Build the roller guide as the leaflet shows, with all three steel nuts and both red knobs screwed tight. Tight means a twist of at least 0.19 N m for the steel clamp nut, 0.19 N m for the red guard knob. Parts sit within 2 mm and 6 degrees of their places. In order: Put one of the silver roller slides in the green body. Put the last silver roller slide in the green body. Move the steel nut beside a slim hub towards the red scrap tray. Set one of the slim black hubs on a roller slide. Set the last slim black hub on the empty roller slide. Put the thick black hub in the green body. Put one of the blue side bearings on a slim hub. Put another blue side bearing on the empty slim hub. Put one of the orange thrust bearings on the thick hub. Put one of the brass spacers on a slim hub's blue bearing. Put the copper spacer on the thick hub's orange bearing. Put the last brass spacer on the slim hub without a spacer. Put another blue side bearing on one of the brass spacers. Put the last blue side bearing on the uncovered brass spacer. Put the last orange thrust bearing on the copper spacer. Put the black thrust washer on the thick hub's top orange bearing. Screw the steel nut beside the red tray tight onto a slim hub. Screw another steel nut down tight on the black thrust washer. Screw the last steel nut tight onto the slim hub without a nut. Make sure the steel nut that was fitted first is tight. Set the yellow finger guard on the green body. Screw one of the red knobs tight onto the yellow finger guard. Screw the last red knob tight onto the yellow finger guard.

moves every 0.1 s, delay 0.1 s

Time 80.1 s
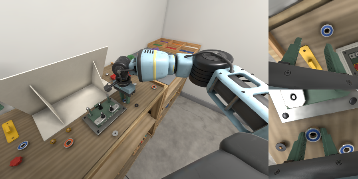C542 R487604341500600500421500561030e561539319 L352591320500600500597500524048e383541249

hold
R500495500
R500486500
R497475497
R493467491
R488465483
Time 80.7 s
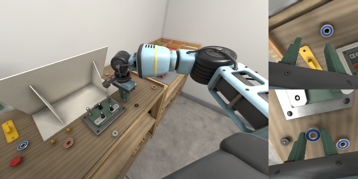C542 R486594339500600500421500561030e560534319 L352591319500600500597500524048e383541249

R483468476500501500500
R481470472
R481471471e485479494
R481475471500501500500e484482494
R482481475e484489495
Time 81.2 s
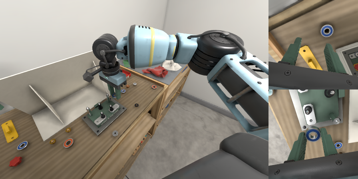C542 R476577325500600500422500563030e553524316 L352590319500600500597500524048e383541249

R487493483e487495497
R493507492
R498512498
R500508500
L500500500
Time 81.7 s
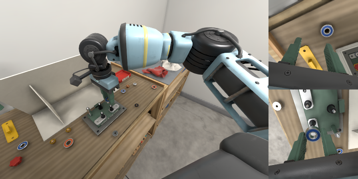C542 R473579320500600500422500563030e550524316 L352591319500600500597500524048e383541249

hold
hold
R502508500
R503515500
R502516500
R500513499
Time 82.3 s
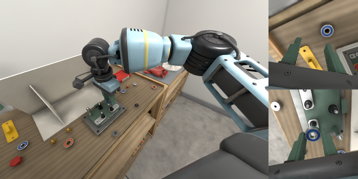C542 R473583320500600500422500563030e550527316 L352591319500600500597500524048e383541249

R500513499
R500512500
R500512501
R500512500
R500512500
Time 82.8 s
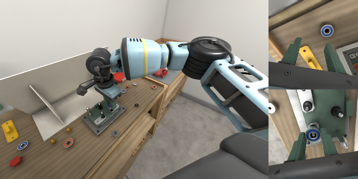C542 R473590320500600500422500563030e550531317 L352591319500600500597500524048e383541249

R500511500
R500507500
hold
hold
R501500499500500500522
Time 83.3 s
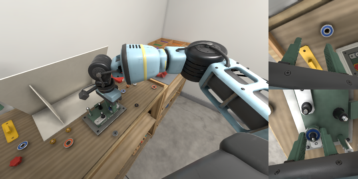C542 R473594320500600500422500563030e550532317 L352591319500600500597500524048e383541249

hold
R500500500
hold
R500494500 L502498503502500500500
R500483500 L507495509505501501500
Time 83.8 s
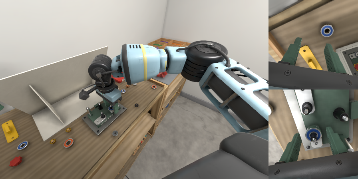C542 R473594320500600500422500563052e550532317 L352591320500600500597500524048e382541248

R505476505 L511493514508501502500
R515477514500499500500 L512493517510501503500
R527484523500498500500e524490501 L511498515509501502500
R536493530500497500500 L507506508506501501500
R540499534500497500500 L503509503504501500500
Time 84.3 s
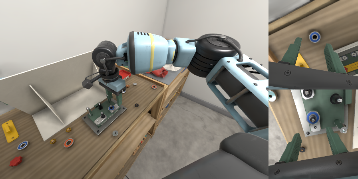C542 R482583327500600500421500561052e560527317 L358589327496599515597500523048e379542244

R540501535500497499500
R540502535500496499500 L500501500500500500500
R540502535500496500500
R540502535500497500500
R539502535500497500500
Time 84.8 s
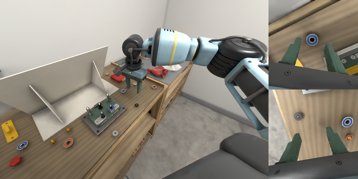C542 R504584346500600500417500556052e577530317 L358590327496598517598500522048e378543243

R540503536500496500500e519503498
R541504535500496500500e518502497
R541504533501497499500e515503497
R540505532501498499500e512505499 Le500498499
R530508526500498500500e508506498
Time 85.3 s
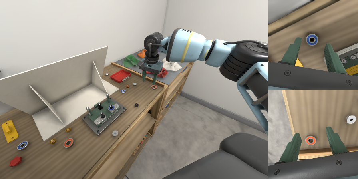C542 R526586365500600500414500550052e586532316 L358590327496599517598500522048e378543243

R518515516
R508515507
R502507502
hold
hold
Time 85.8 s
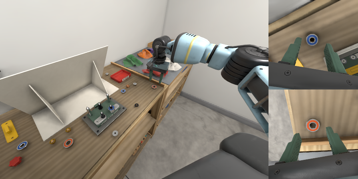C542 R533591371500600500413500549052e587535316 L358590327496598517598500522048e378543243

R500500500
hold
hold
L499501500
hold
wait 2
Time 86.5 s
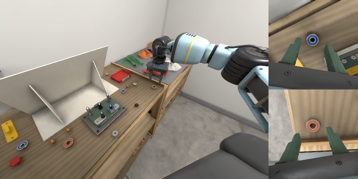C542 R533591371500600500413500549052e587535316 L358590327496598517598500522048e378543243

L500511500
L500521501
L500525500
L501521500
L501517500
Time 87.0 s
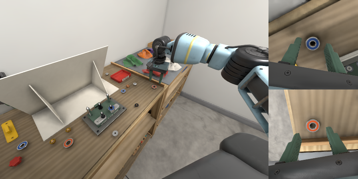C542 R533591371500600500413500549052e587535316 L358600327496599517598500522048e378547243

L500511501
L500506501
L500502500
hold
hold
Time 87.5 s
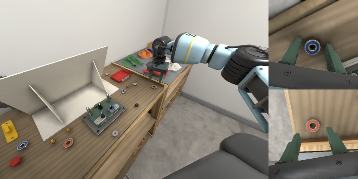C542 R533591371500600500413500549052e587535316 L358603327496598517598500522048e378549243

L500500500500500500460
L500500500500500500460
L500500500500500500460
L500500500500500500468
L500498500
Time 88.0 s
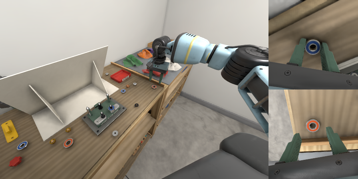C542 R533591371500600500413500549052e587535316 L358603327496598517598500522030e378549243

L500489500
L500479498e498488496
L502475486503503501500e484487477
L505479472505506501500
L508485460506508500500
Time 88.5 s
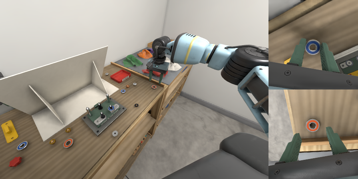C542 R533591371500600500413500549052e587535316 L359594321495598521598501518030e372545233

L513487455506509500500
L519491454505508500500
L524493456505507500500
L531495461503506500500e492497458
L537495467502503499500e496495470
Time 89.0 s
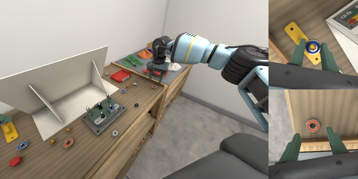C542 R533591371500600500413500549052e587535316 L371589298498595531600501504030e363545205

L544496476
L550498483
L553497490499499500500
L553497496500498500500
L553496502
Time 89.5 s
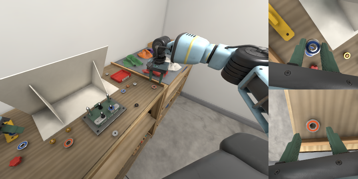C542 R533591371500600500413500549052e587535316 L397587290498595532600501505030e363544204

L552494507e507493536
L552492511499500499500
L551490513498500499500
L550489515497501500500
L549487517497502500500
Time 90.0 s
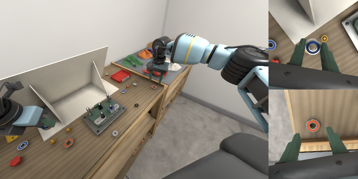C542 R533591371500600500413500549052e587535316 L425582296498595530600500505030e370541228

L548488518497501499500e527489547
L547489519496501499500e532486546
L547489519495502500500
L546489517495502500500
L545490517496501500500
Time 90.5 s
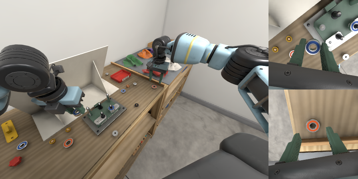C542 R533591371500600500413500549052e587535316 L451576305499598521600500503030e387534253

L543493517497501500500
L532502512498501499500
L517513506
L505513503
L501506501500500500500
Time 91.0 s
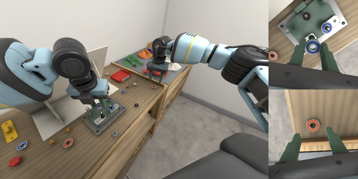C542 R533591371500600500413500549052e587535316 L465578311500598518600500502030e399535263

L500502500
hold
hold
hold
R500510499500499500500 L499508499e497500498
R500520499 L498515499
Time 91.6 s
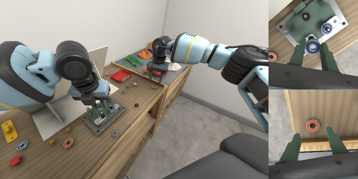C542 R533591371500600500413500549052e587536316 L465579311500598518600500502030e399535263

R500524499 L498516500
R500522500 L499514500
R500517500 L500512500
R501512500 L501512500
R500506500 L501512499
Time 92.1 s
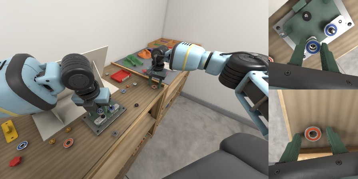C542 R533602371500600500413500548052e587540316 L465587311500598518600500502030e398540262

L501512499
L500513500
L500512500
L500507500
hold
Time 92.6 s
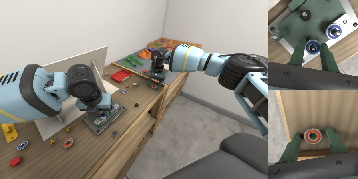C542 R533603371500600500413500548052e587541316 L465593311500598518600500502030e398543263

hold
R500500500500500500460 L500501500500500500515
R500500500500500500460 L500501500500500500511
R500500500500500500460
R500500500500500500464
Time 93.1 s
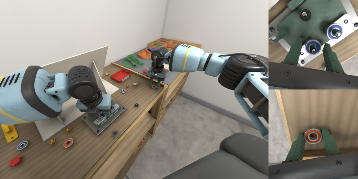C542 R533603371500600500413500548034e587541316 L465593311500598518600500502041e398543263

hold
hold
R500494500 L500494500
R500483500 L500483500
R494473495500497500500 L494477498499500500500
R484470488500491500500 L484478492498500500500
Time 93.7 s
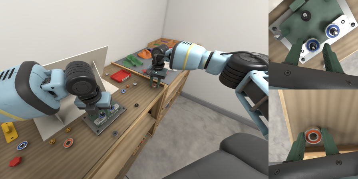C542 R532597370500600500412500547034e587538316 L464587310500599517600500502041e398540262

R472475482500487500500 L472484485497500500500e479489483
R462481477500484500500 L462492480496500500500
R458487475500482500500 L456499477495500500500
R459491474500482500500e478492504 L454502475494500500500
R462492475500482500500e478492503 L455502475494500500500
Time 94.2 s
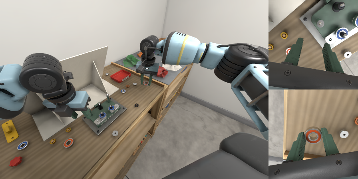C542 R513587358500600500402500518034e579533317 L444583300500600510600500502041e383539248

R464491477500482500500e476494503 L456501475495500500500
R464491478500482500500e476495502 L457502476495500500500
R464492478500482500500e474495501 L459505478495500500500
R464492477499482500500 L467509482496500500500
R464491477499482500500 L480514488
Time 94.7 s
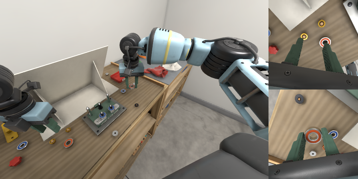C542 R493582345500600500401500484034e565530318 L422586287501600501600499502041e370541230

R464491478500482500500 L491513495498500501500
R463491478500482500500 L498506499
R461490476500482501500 L500501500
R459490473500482501500
R458490473500482500500
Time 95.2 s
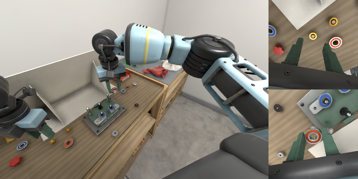C542 R472577332500600500413500451034e547528316 L419589286500600499600500501041e369543228

R461492476500484500500
R470499481500488500500
R483509489501492500500e484502495
R493513496500496501500e494503499
R498508499
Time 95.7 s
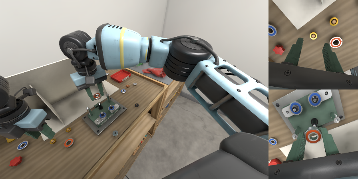C542 R458579324500600500424500435034e535528312 L419589286500600500600500502041e369543228

R500504500500500500500
R500501500
hold
hold
hold
R499507500 L500510500501500500495
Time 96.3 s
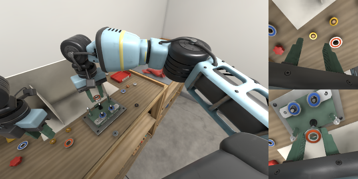C542 R458580323500600500424500435034e534529312 L419589286500600500600500502041e369543228

R499515500 L500521500
R499517500 L500526501
R499513501 L500523501
R500513500 L500517500
R501514499 L500511500
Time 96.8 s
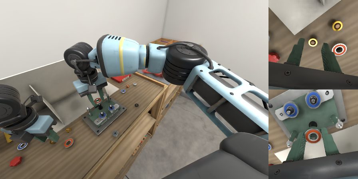C542 R458587324500600500424500435034e534533313 L419600286500600500600500502036e369548227

R501514499 L500505500
R500514500
R500515500
R500514499
R500508499
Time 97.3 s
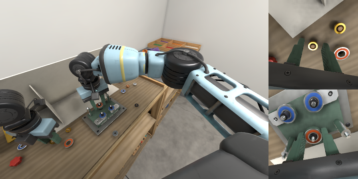C542 R458595323500600500424500435034e534537313 L419602286500600500600500502036e369549227

hold
hold
R500501500500500500514 L500500500500500500463
R500501500500500500511
hold
